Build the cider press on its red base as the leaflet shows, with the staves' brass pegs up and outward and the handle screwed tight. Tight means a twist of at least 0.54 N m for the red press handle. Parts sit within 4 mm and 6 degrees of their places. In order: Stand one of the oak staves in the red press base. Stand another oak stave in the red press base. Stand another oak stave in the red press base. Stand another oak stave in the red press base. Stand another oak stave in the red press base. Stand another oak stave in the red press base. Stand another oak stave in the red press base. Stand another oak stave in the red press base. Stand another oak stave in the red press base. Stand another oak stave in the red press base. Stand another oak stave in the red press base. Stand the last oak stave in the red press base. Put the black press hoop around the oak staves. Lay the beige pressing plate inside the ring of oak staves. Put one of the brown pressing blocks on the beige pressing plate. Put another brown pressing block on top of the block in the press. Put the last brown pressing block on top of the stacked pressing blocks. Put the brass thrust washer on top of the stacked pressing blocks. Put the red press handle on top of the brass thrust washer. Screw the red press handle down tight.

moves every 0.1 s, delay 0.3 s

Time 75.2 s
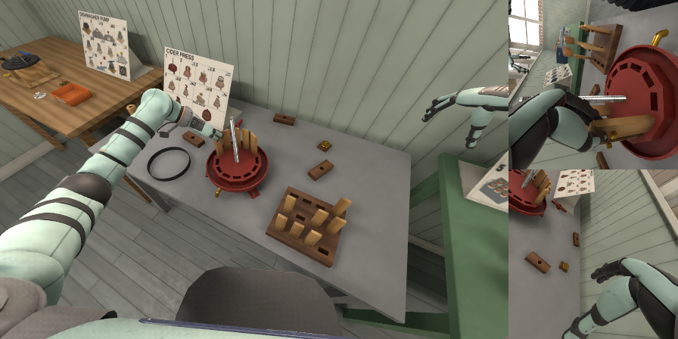C553 R596568326521597511453500588068t513497604i520576606m505580605e627522234 L462617376529583547413503549007t512471604i519451605m505451604e406586301

R470520485503473497500t500503498i500489500m500488500 Lt500496499i500502500m500501500
R470520485504472497500t500507499i500495500m500488500 L500498498t500501500i500499500m500499500
R470521486504472498500t500510500i500495500m500495500 L500490499t500501500i500499500
R470521486503473499500t500511500m500496500 L500480499500499501500t500502500i500498500m500498500
R471521486504473499500t500502500i500497500 L499474498499496501500t500502500i500498500m500498500
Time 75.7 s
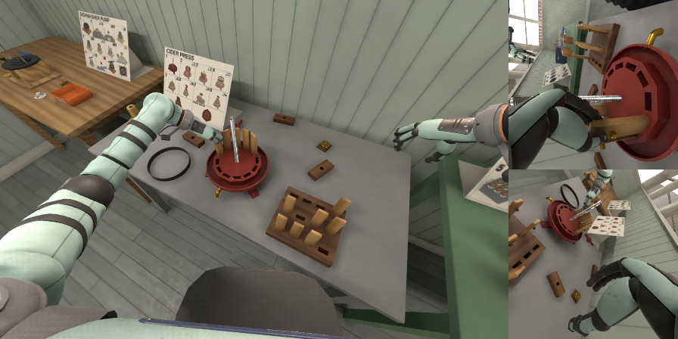C553 R582579321519595526419500559044t513507605i520563606m505564605e627523234 L462618376529583547413503549009t512472604i520450605m505450605e407587301

R471521485504473499500t501511498i500492498m500492498 L497473497498492501500t500506500i500494500m500494500
R472520485504473499500t500503500i500499500m500499500 L493475493498488501500t501507500i500493500m500493500
R472520486505472500500t500509499i500497499m500497499 L486476489497484501500i500494500
R471520486505472500500t499500501i500504501m500503501 L478477485495479501500
R472520486505473500500 L472477482494477501500i500498500
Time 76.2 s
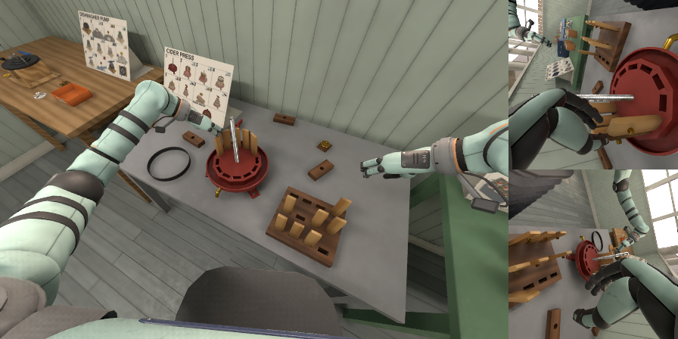C553 R565591314505592539401500511024t513519604i520556605m505557604e628526241 L461607375522585548407502538020t512477604i520445605m505444605e401582300

R472520486504473501500e497514529 L469477480494475501500
R472520486504473502500e495515531 L469476480494474501500
R472520486505473502500 L469476480494474500500
R473521487504473502500 L469477480493474499500
R473520488503473503500 L470476481493474498500
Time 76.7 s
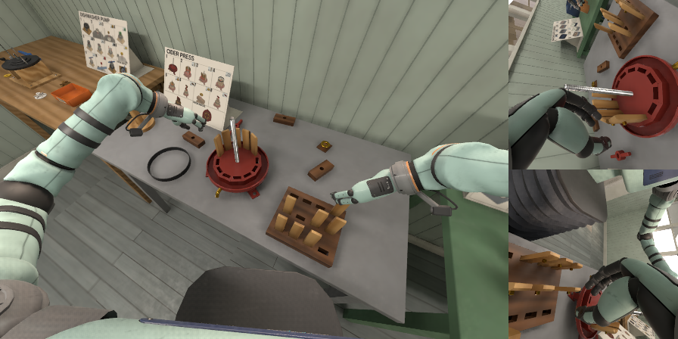C553 R549603307481588543408500460027t513519605i520560606m505559605e628534255 L446595366498590544400501493027t513480604i520441605m505441605e383574290

R473519488504473503500 L469476481494474498500
R475517490503476503500 L468477480494474497500
R479514491502480502500 L468477479494474497500
R485510493502486502500 L469477478494474496500
R490506495501491502500e492507513 L469477479495474496500
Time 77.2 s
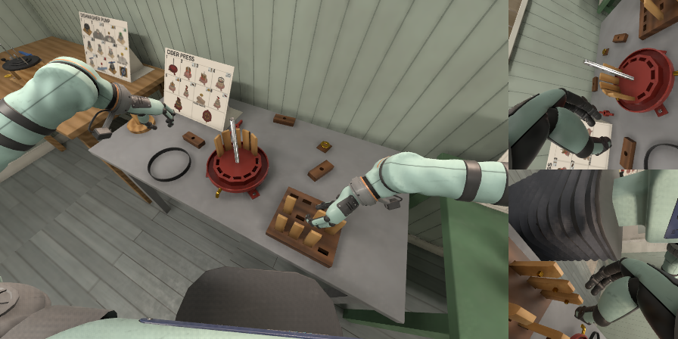C553 R534615301456584533439500421028t513519605i520560606m505559605e622549271 L428583355483594529416501446027t513480604i520441605m505441605e370557276

R496502497e495502508 L472478482496477497500
L476481485496481497500
L482486488497486497500
L489491492498490498500
R500499499 L495494495
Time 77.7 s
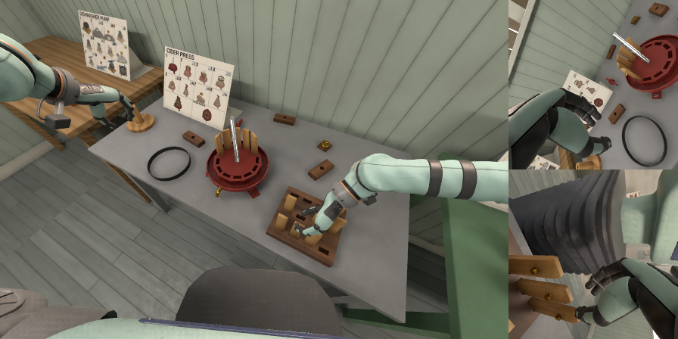C553 R529617299450582527452500412028t513519605i520560606m505559605e619552277 L412571345480597512448500415027t513480604i520441605m505441605e365535260

L498497498500499500500
hold
L500499498
hold
hold
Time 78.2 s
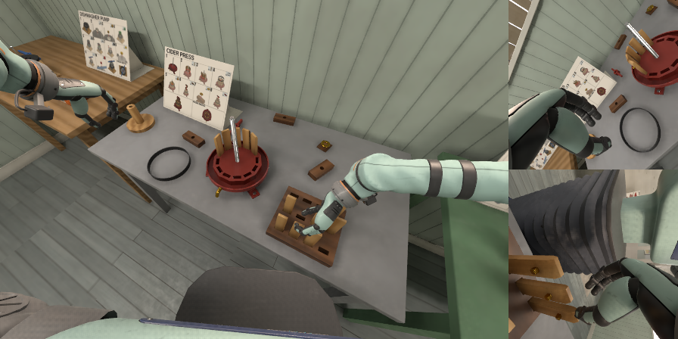C553 R528618299450582527452500412028t513519605i520560606m505559605e619552277 L409569343481598508456499410027t513480604i520441605m505441605e366527256

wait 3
R501498499 L501498498
hold
hold
L500499498
hold
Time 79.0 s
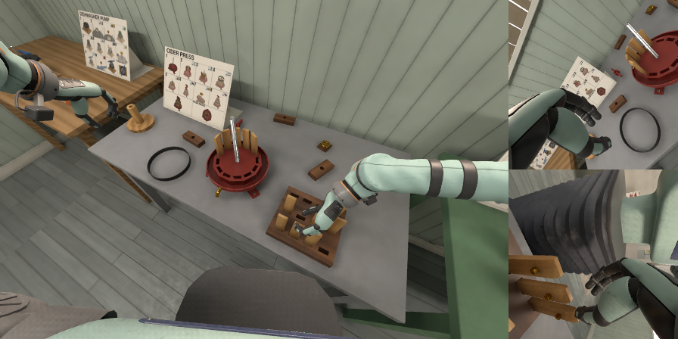C553 R529617299450582527452500412028t513519605i520560606m505559605e619552277 L409569343481598509456499410027t513480604i520441605m505441605e366527256

R501503499
R501511499501499499500
R501516498t500504499i500498499m500499499
R501517498t501508498i500496499m500497499
R501516499t500503500i500499500m500499500
R501514499t500506499i500497500m500497500
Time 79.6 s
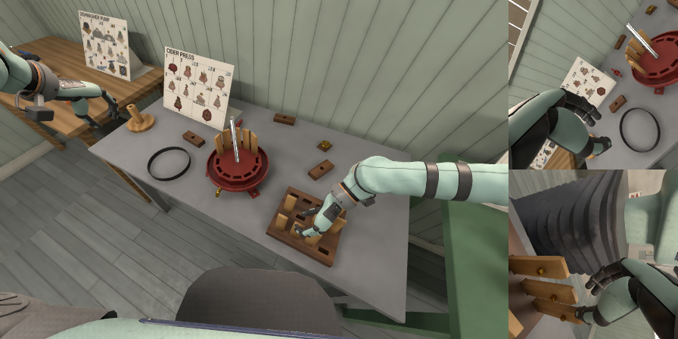C553 R529622298450582527453501412027t513520605i520559605m505559605e618555278 L409569343481598508456499410027t513480604i520441605m505441605e367527256

R501510499t501510497i500495499m500496499
Rt500497500i501500500m500500501
R500500498
Rt499496502i500500501m500499501
Rt500501501i500496500m500495500
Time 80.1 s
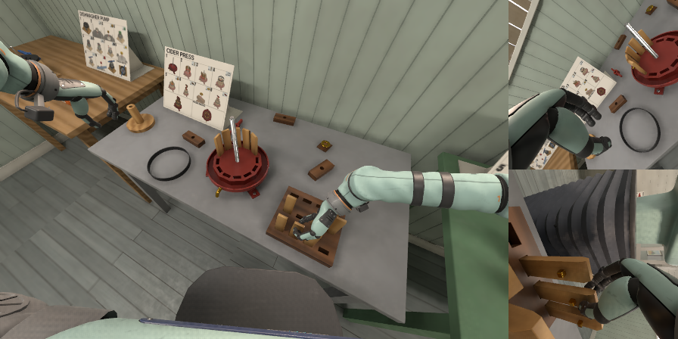C553 R529629299450582528452501412012t514530602i520554604m505555604e617559278 L409569343481598509456499410027t513480604i520441605m505441605e367527256

Rm500494499
Rt500504500i500495500m500494500
Rt500504500i500496500m500495500
Rt500504500i500496500m500495500
Rt500499500i500495500m500500499
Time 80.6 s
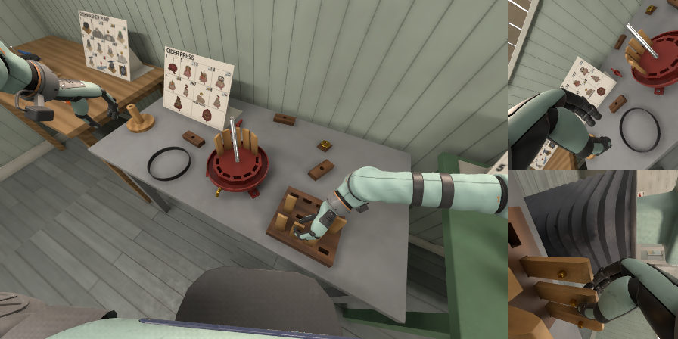C553 R529629298450582528452501412012t513526604i520552605m505551605e617559278 L409569343481598508456499410027t513480604i520441605m505441605e367527256

Rt500503499i499499500m500498499
Rt501510497i499497499m499495498
Rt502517494i498495497m499493497
Rt501517494i499493497m499492497
R500498499
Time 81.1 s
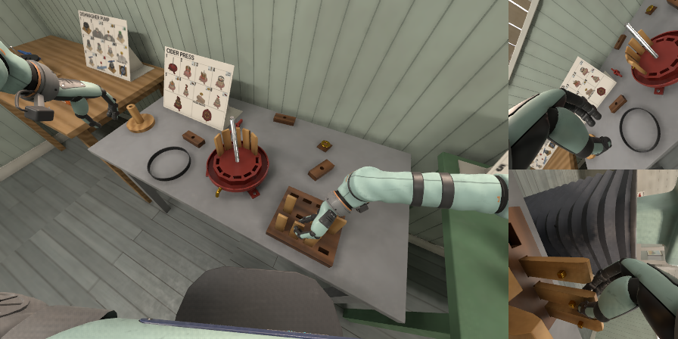C553 R529629298450582528452501412008t513528604i520549606m505548605e617559278 L409569343481598508456499410027t513480604i520441605m505441605e367527256

R500494500m500492496
R500488501500500501500
R500482500
R500477499
R499472499499506500500e504480497
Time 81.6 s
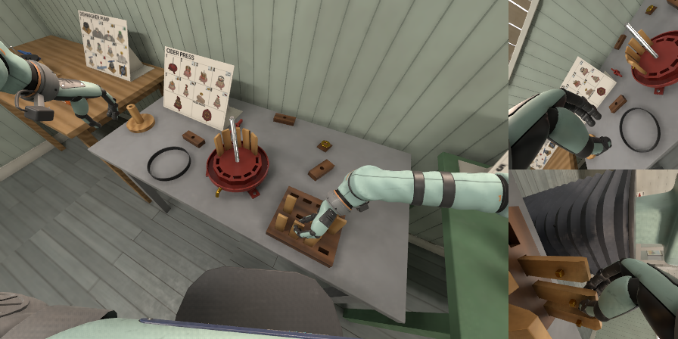C553 R529626299450582528452500412007t513529604i520549605m505548605e618558277 L409569343481598508456499410027t513480604i520441605m505441605e367527256

R499466498497512501500e507476492
R500455498496518502500e510472484
R500446498495522502500e511466479
R498443499495523502500e508463480
R494446502496522503500e504468483
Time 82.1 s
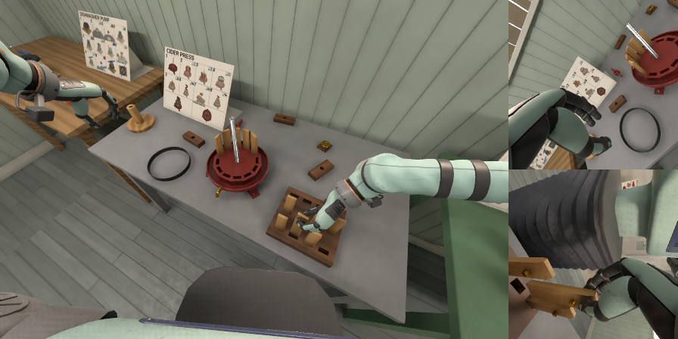C553 R529606299455583534435496424007t513529604i520549605m506548605e621546273 L409569343481598508456499410027t513480604i520441605m505441605e367527256

R488458508497519503500e498474495
R482471515497517503500
R474486523497518503500
R469498528498519503500
R470506526498517504500e473492536
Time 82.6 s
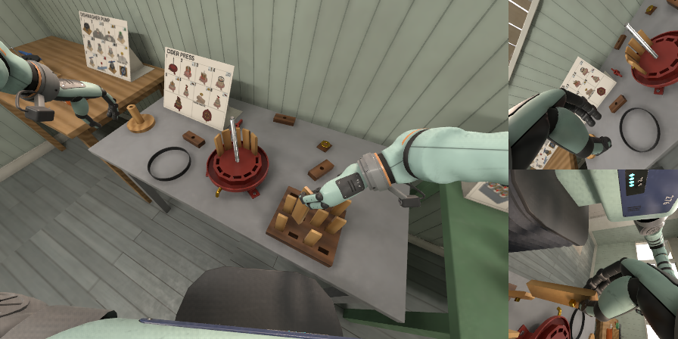C553 R523584304467584543412489455007t513529604i520549605m506548605e622529269 L409569343481598509456499410027t513480604i520441605m505441605e366527257

R475509523498515504500e484522530
R479511524499515503500e488540526
R481513533500519504500e486550525
R481515544500523505500
R486518551499525506500
